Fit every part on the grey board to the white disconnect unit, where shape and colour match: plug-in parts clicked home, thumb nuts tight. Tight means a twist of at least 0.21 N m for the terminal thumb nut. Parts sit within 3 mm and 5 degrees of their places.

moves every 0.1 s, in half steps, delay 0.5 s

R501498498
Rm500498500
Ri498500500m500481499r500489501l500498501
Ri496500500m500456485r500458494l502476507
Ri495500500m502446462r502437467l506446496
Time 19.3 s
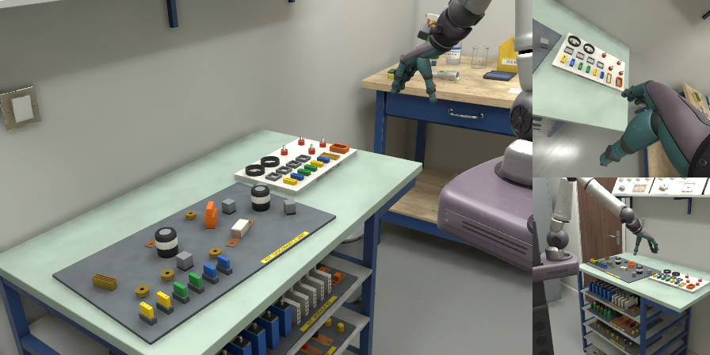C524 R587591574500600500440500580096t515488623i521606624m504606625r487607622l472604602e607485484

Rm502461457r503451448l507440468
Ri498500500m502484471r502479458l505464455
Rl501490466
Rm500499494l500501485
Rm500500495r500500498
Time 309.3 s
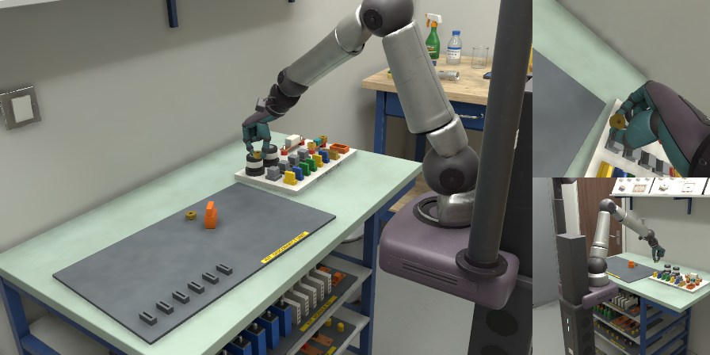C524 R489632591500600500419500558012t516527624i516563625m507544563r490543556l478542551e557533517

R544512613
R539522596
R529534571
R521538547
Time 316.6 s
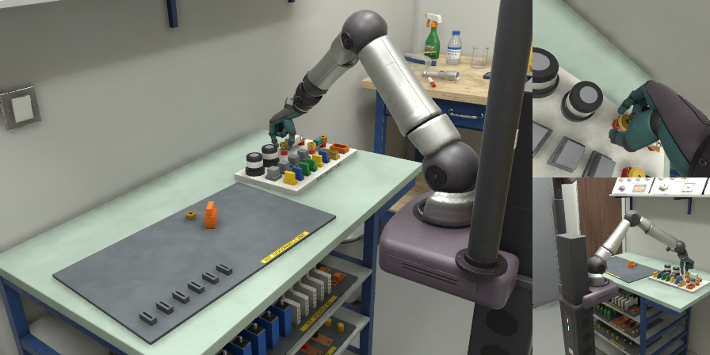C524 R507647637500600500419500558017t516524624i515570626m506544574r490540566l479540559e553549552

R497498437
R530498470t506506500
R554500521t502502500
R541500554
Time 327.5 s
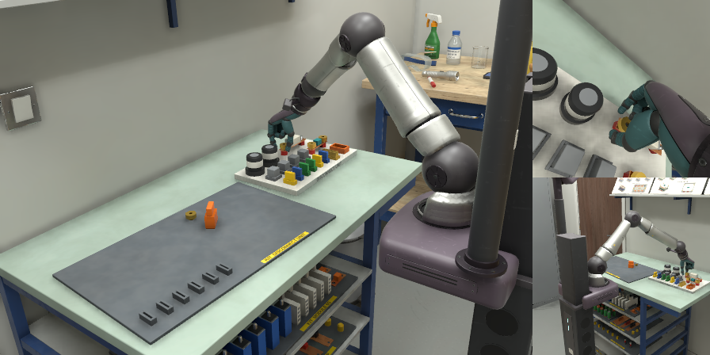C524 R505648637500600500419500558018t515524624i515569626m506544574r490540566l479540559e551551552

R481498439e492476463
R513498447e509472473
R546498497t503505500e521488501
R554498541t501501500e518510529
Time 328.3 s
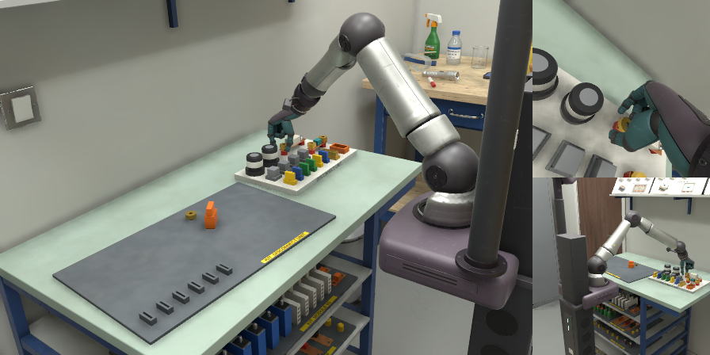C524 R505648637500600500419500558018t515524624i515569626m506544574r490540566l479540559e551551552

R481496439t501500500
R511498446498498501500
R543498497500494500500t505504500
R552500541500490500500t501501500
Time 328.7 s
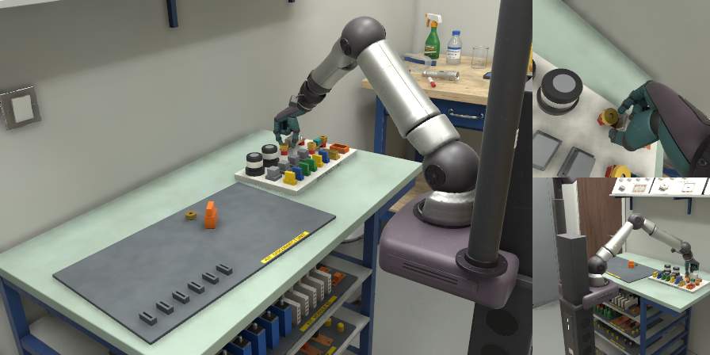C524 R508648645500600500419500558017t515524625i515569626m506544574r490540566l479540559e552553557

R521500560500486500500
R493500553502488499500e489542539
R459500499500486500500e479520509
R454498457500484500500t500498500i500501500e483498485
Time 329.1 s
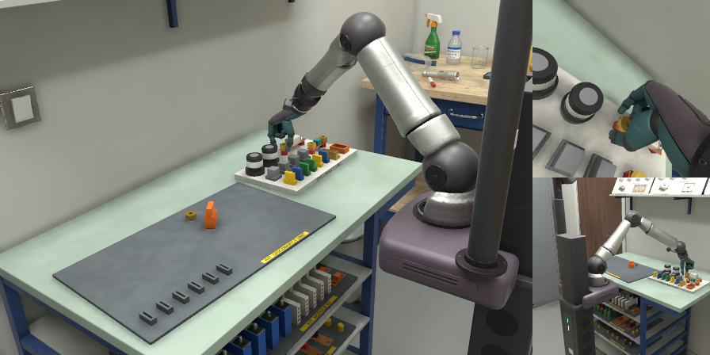C524 R505648637500600500418500558018t515523625i515569626m506544574r490540566l479540559e552550552

R487494473501474502500
R516496505500462503500
R528496516500456500500t503505499
R518498497500456500500
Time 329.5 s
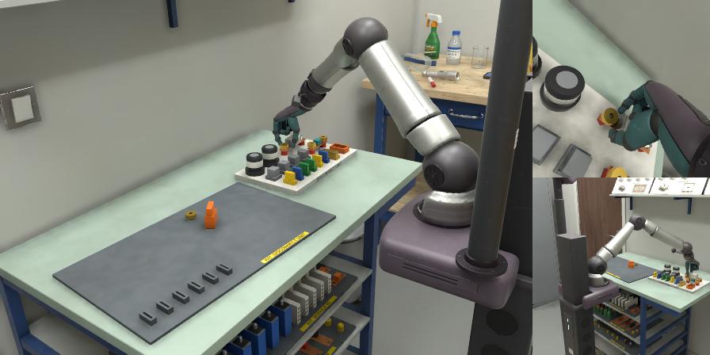C524 R507648646500600500414500551018t516523625i515569626m506544574r490540566l479540559e554554559

R504498482500470500500
R502498486t499500500
hold
hold
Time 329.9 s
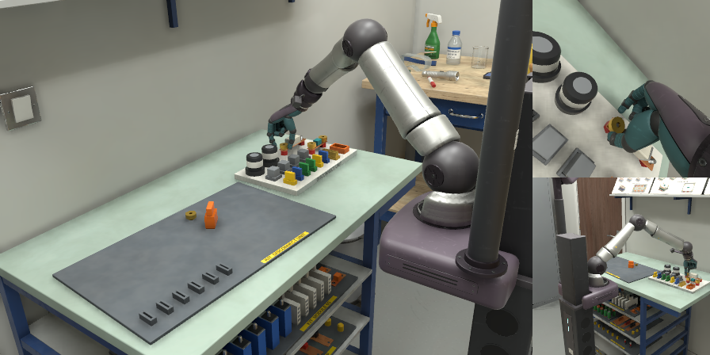C524 R505648643500600500406500535022t516520625i515570626m506544574r490540566l479540559e554555560

R502498499
Rt500504500i500494500
hold
Rt500504500i500494500
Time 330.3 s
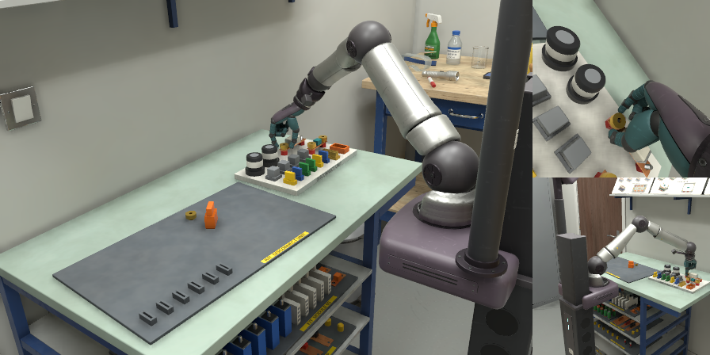C524 R506648641500600500402500519019t516523624i515570626m506544574r490540566l479540559e557557563

Rt500504500i500499499
Rt500502500i500495499
Rt500507498i501490497m500500498r500500499l500500499
Rt501512497i502484496m500500497r500500497l500500497
Rt501514496i502483495m500500497
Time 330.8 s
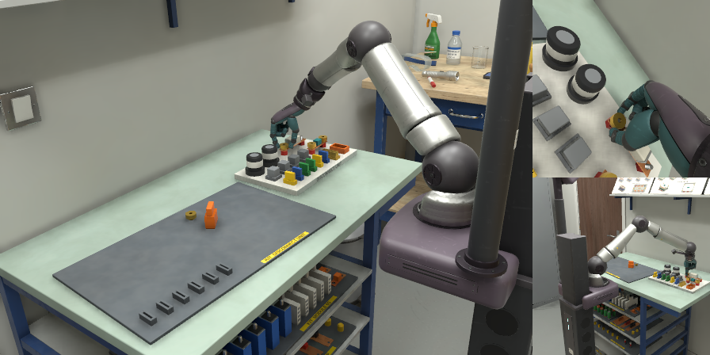C524 R506648641500600500402500519014t515526624i515567626m506544574r490540566l479540559e557557563

Rt501515496i502483495m500500497r500500497l501501498
Rt501516495i503482494m500500497r500500497l501501498
Rm500500497l501501498
Rm500500497r500500497l500500498
Rm500500497l500500498
Rm500500497r500501497l500500498
R502498499500506500500t502524492i504474490m500500497l500501498
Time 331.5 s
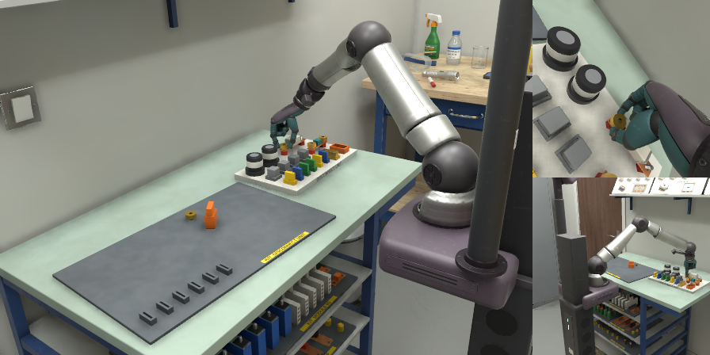C524 R506648641500600500402500519012t515528624i515565625m506544570r490540562l479540556e557557563

R503498500500520500500t503528489i505470487m500501498
R502498499500532500500t503529489i504469487m500501498r500501499l500501499
R503498498500540500500
R504498502500542500500r499501499
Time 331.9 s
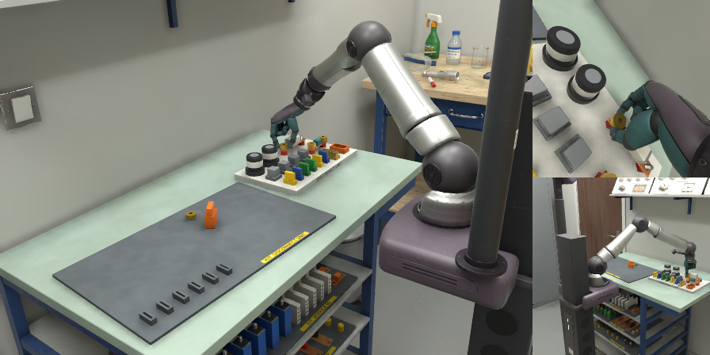C524 R506648641500600500402500519011t515528624i516565625m506544566r490540559l479541553e557557563

R505498504500542500500
R505498504502542499500
R508498504502544499500e470490465
R508496504502538499500t507529488i505472487r500501499e470494467
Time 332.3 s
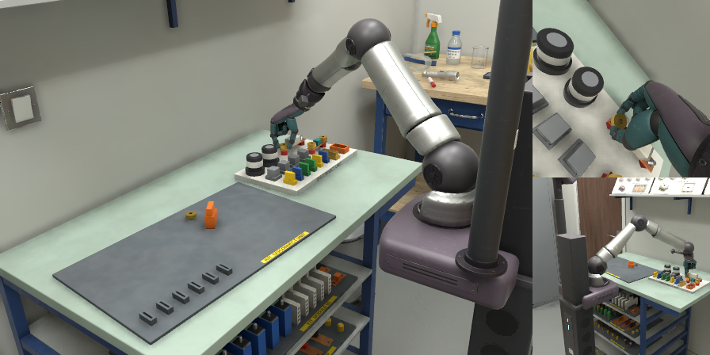C524 R506648640500600500405500531010t515529624i515563625m506545563r490541557l478542551e556555561

R509496506502530499500
R509496506503522500500
R508496504503518500500t509528489r500501500
R508498504500516500500
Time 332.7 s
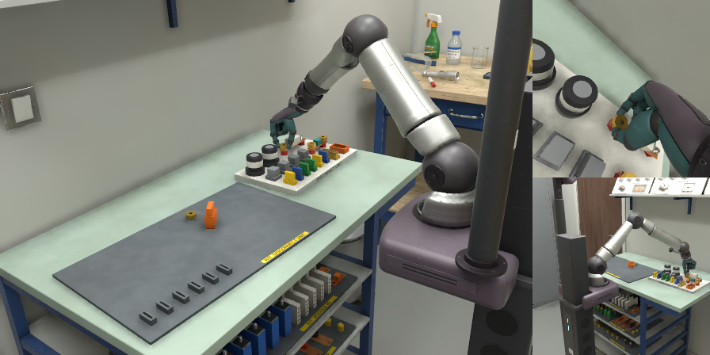C524 R506648640500600499416500554010t512529624i515563625m506545563r490542556l478542551e554552556

R506496505500516500500
R508498507500516500500t511528489i502472487
R509498506502516499500
R508498504502516499500
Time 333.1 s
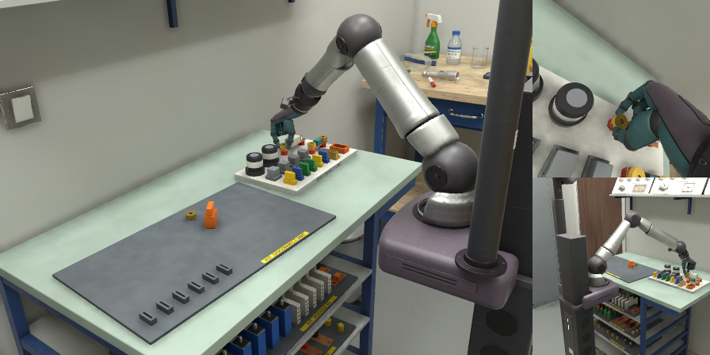C524 R506648640499600500426500567009t511530623i518563625m506545563r490543556l478542551e550551551

R508498504502516499500
R509498506500516500500t511529488
R503498500500498500500
hold
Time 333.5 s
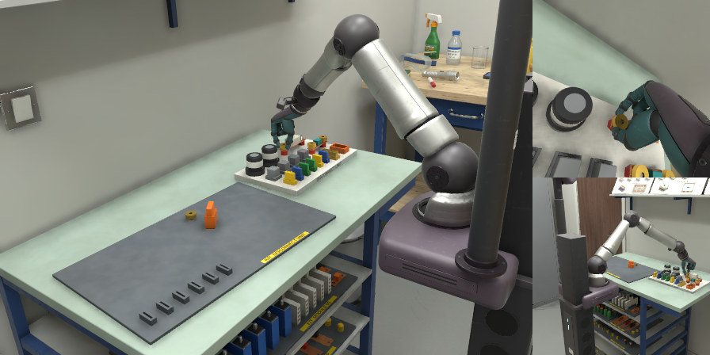C524 R506648640499600500432500573009t512529623i518562625m506545563r490543556l478542551e548551550

hold
hold
hold
R506498501500504500500
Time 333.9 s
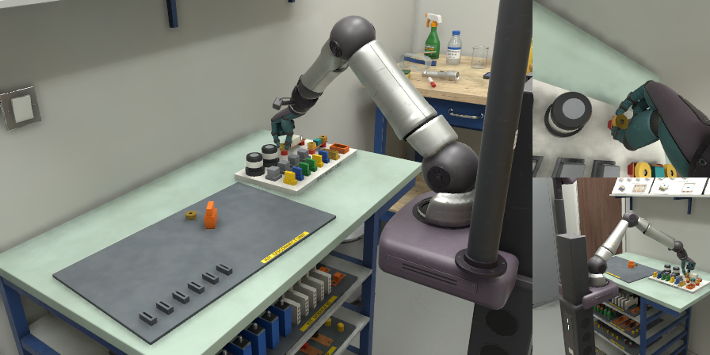C524 R505648640499600500438500578009t514529624i518562625m506545563r490543556l478542551e546551547

R507498502500512500500
R508498504500524500500
R509498506502532499500t511529488i503473488
R512498506502534499500
R512498506502526499500
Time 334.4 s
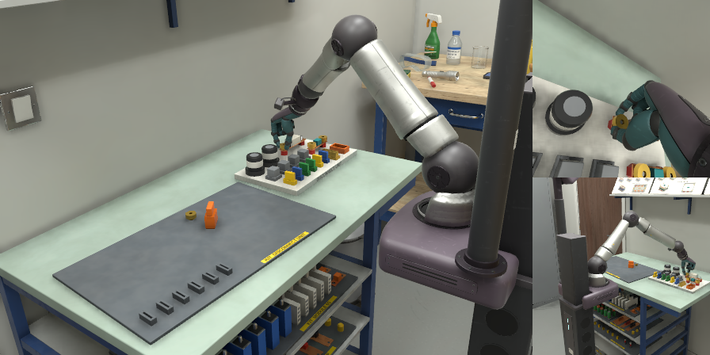C524 R505648640499600500434500575009t514529624i517562625m506545563r490543556l478542551e547551548

R504498499500496500500t500518492
R508498494500484500500t493502500i504477489
Rt493505499i505475488
Ri505474488
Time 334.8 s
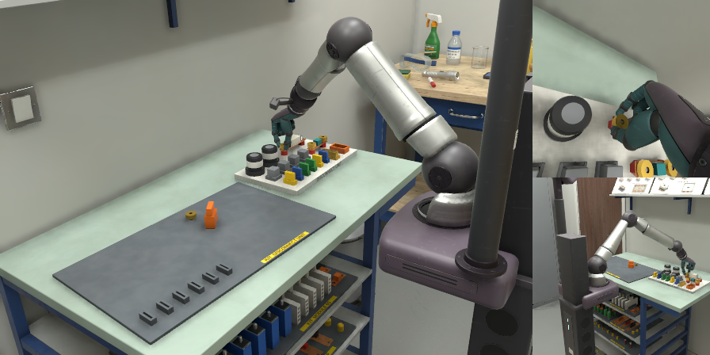C524 R505648640499600500444500583007t517531623i517562625m506545563r490543556l478542551e544552546

R509500496499500498500t494506498
Rt494508497i505473487
Rt495508497
R504500499t493499500i503482492m500500502r500499502l501499501
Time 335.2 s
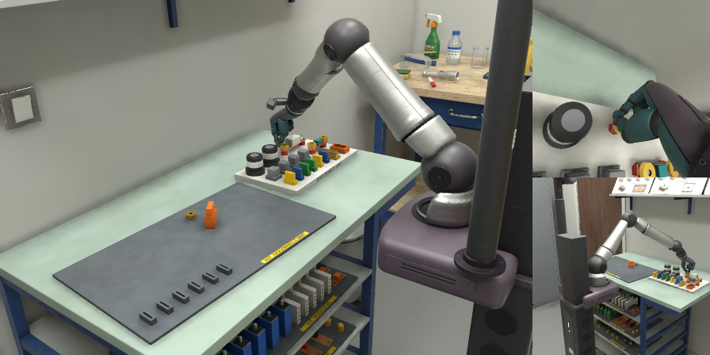C524 R504648641499600500444499583000t524552616i516556624m506545563r490543556l478542551e542552545

R497500502t492483505i500501499m500499507r500499504l501499503
R495500504t491471507i499514501m500500507r500497507l501498507
Rt492472507i499516501m500499508r500498507
Rt492472506r500499505
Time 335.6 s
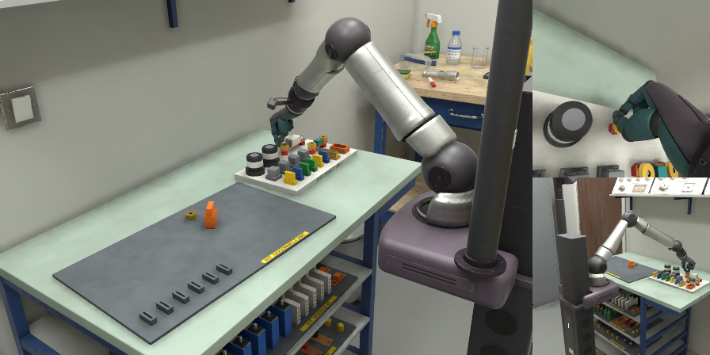C524 R504647641499600500444499583000t524552617i516556625m506545563r490543556l478542551e543552545

Rt492478502m500499503l500500502
Rt491477502m500500502r500500502
R503500498500498500500t496492500r500500501l500499501
Rt501504500
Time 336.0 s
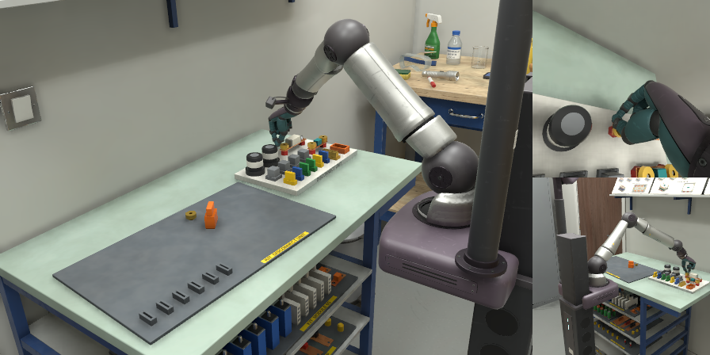C524 R503647641499600500444499583000t521541621i516564625m507544569r490541562l479540556e542553545

Rt502508500
R502498499t502506500
hold
hold
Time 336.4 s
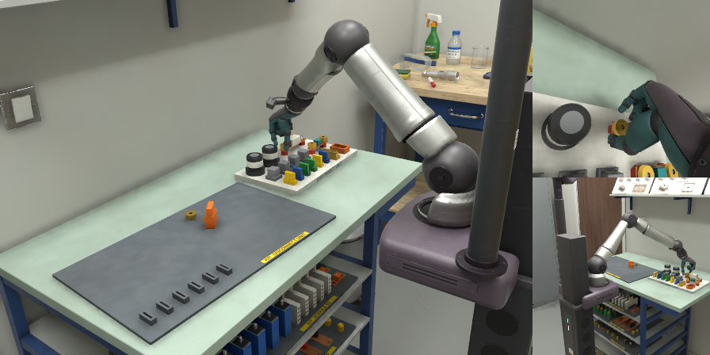C524 R504647641499600500444500583028t513514624i515572625m507543574r490540566l479540559e542553545

R503478500
R502458499
R494436489
R486430475500498500500t500499500i500501500
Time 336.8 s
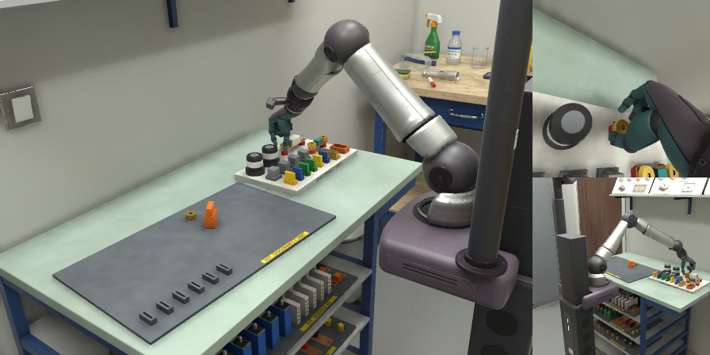C524 R503647641500600500443500582022t515521624i515572625m507543574r490540566l479539560e542553545

R470438448500494500500
R454454420500490500500i500501500e495472434
R441476397500490500500
R436488390500490500500
R435496389500490500500
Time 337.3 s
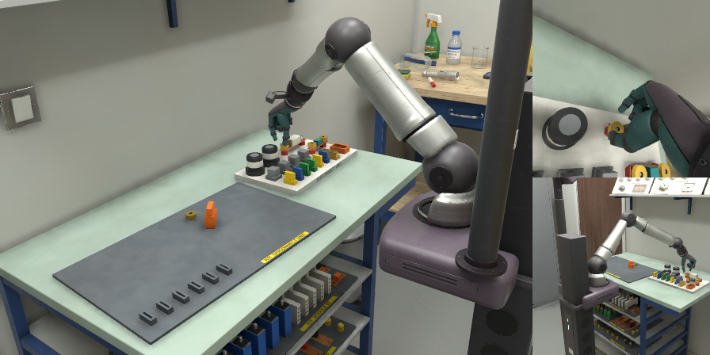C524 R503642641499600500443500582021t515521624i515572625m507543574r490540566l479539560e543551543

R436498390500488500500
R436500387499488498500
R438498389499490498500
R438500389499490498500e489498430
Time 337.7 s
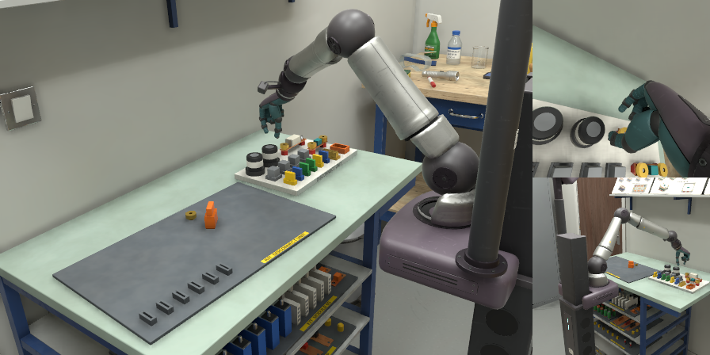C524 R496633629499600500440499580023t515520624i515573625m507543574r490540566l479539560e542546532

R436498390500490500500e489502430
R435498389500488500500e490504432
R436498390500488500500e490506435
R437500392500490500500
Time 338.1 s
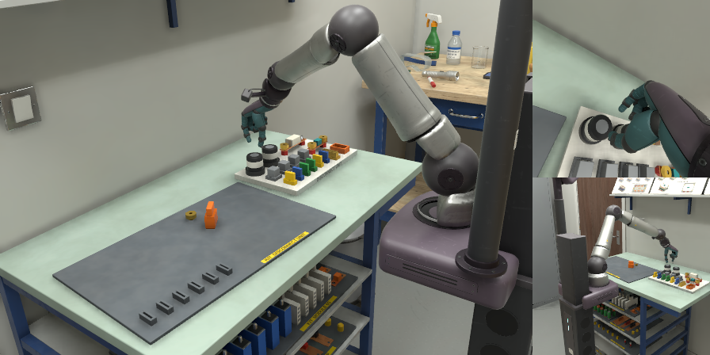C524 R484632609499600500434499576023t515520624i515573625m507543574r490540566l479539560e542542520

R436500390498490501500
R436502390500490500500
R438504389500488500500
R438516393500490500500
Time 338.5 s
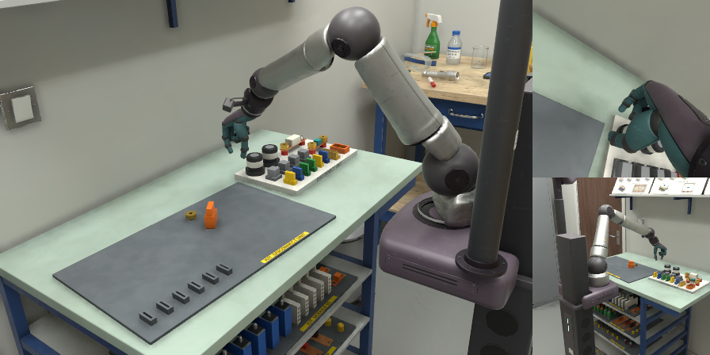C524 R472632589500600500430500571023t515520624i515573625m507543574r490540566l479539560e541542507

R442532398500490500500
R453548415498490501500
R465558434498490501500e472534473
R478560459e475530487
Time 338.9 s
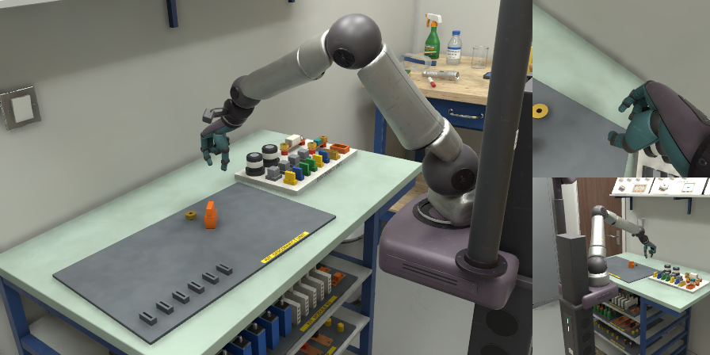C524 R460633569500600500425500566023t515520624i515573625m507543574r490540566l479539560e539544496

R489554476500494500500e476524495
R494534489e485512504
hold
R503502500
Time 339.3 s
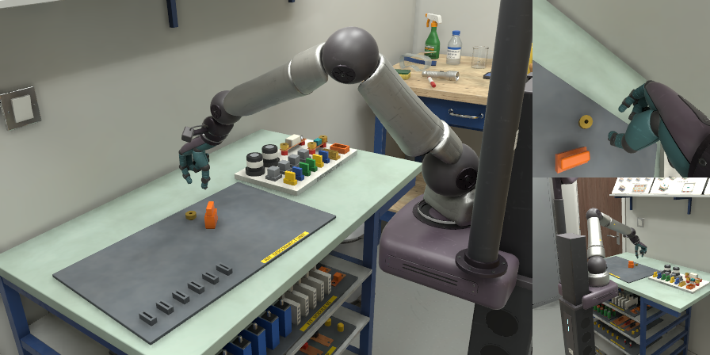C524 R449638551500600500421500562023t515520624i515573625m507543574r490540566l479539560e536548487

hold
hold
R503508500
R504518499
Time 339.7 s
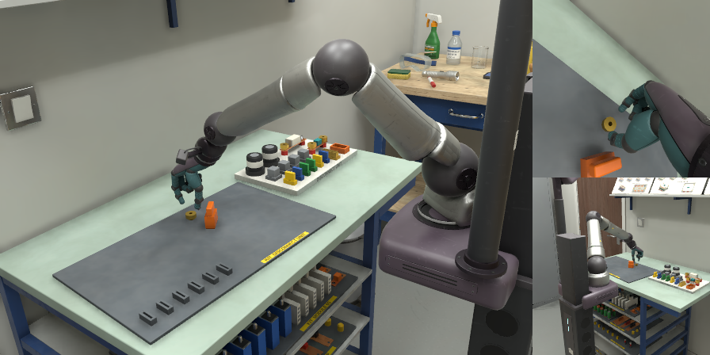C524 R446648545500600500419500558023t515520624i515573625m507543574r490540566l479539560e532552485

R504524499
R504522499
R503520500
R503520500
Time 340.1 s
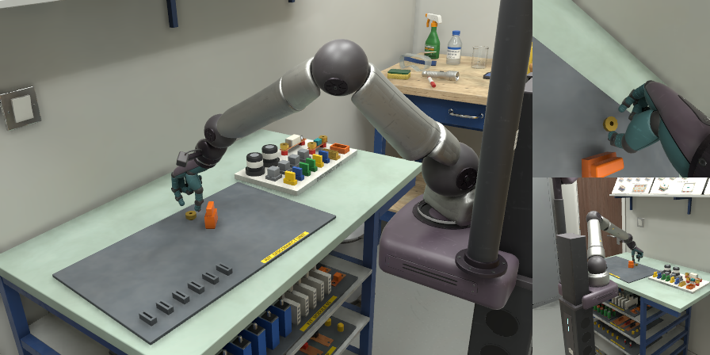C524 R446648545500600500419500558023t515520624i515573625m507543574r490540566l479539560e532552486

hold
R503506500
hold
hold
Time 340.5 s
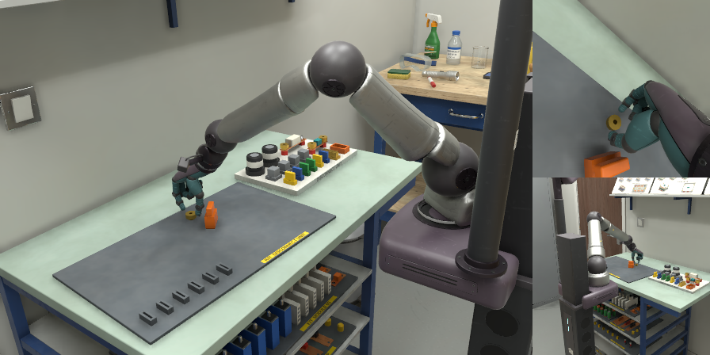C524 R446652545500600500419500558023t515520624i515573625m507543574r490540566l479539560e531553486

hold
Rt500505500i500496500
hold
Rt500505500i500496500
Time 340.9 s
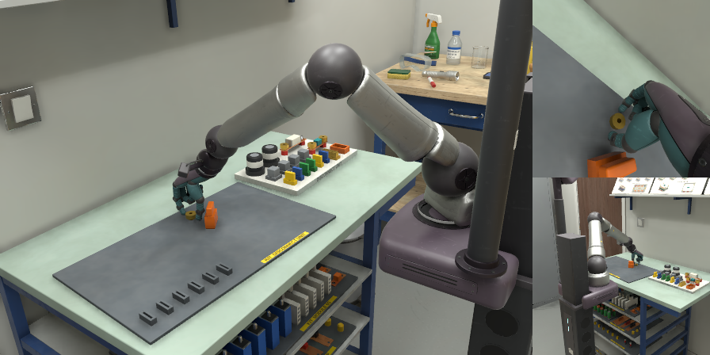C524 R446654545500600500419500558023t515520624i515573625m507543574r490540566l479539560e530554487

Rt500505500i500495500
Rt500504500
Rt500504500i500495500
Rt500501500i500499500
Rt500505499i500495499m500500499r500500499l500500499
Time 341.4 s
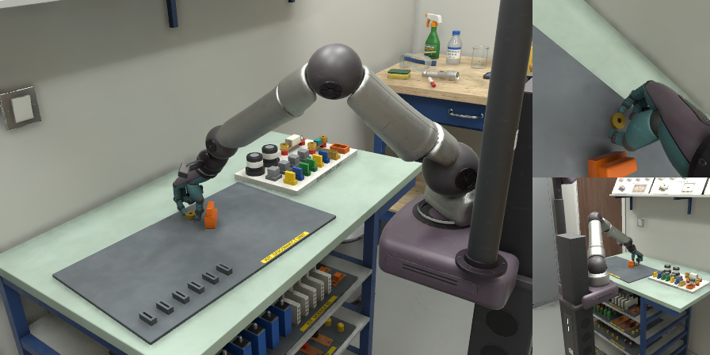C524 R446655545500600500419500558017t515525624i515570625m507543574r490540566l479539560e530554487

Rt501509497i501491497m500500497r500500497l501500498
Rt501512497i502489497l501500497
Rt501511497m500500497r500500497
Rt501512497i502489497m500500497r500500497l501500497
Ri501489497m500500497r500500497
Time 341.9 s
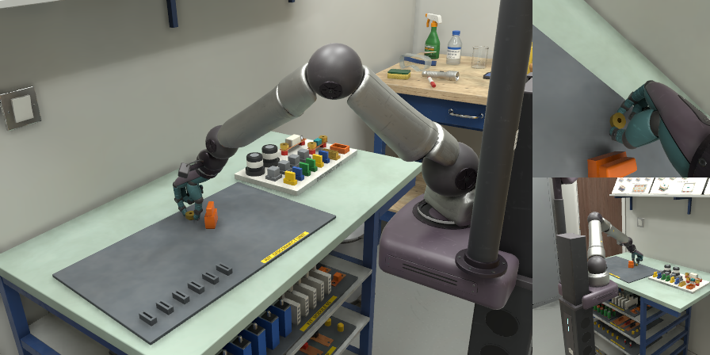C524 R446655545500600500419500558012t515528625i515566626m507543574r490540566l479539560e530554487

Rm500500497r500500497l500500498
Rm500500497r500501497l500500498
hold
R503486500m500500497r500501498l500501498
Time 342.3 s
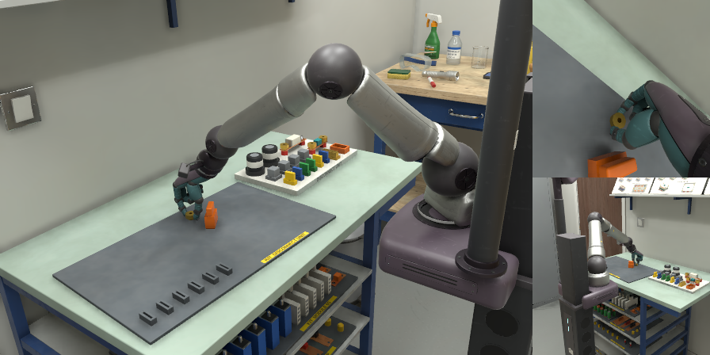C524 R446655545500600500419500558010t515529624i516565625m507543571r490540563l479539557e530554487

R504466502
R510442510
R518422524m500501498r499501499l500501499
R532416546
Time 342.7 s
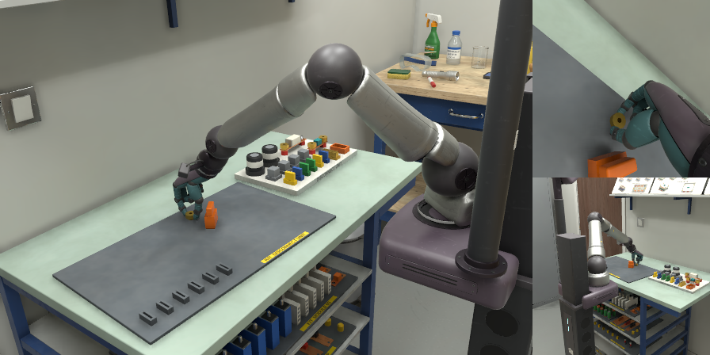C524 R446655545500600500419500558010t515529624i516565625m507544567r490540559l479539554e530554487

R546418570
R561432592r500501499l500501499e539458551
R570450605e535462562
R575470611e531468570
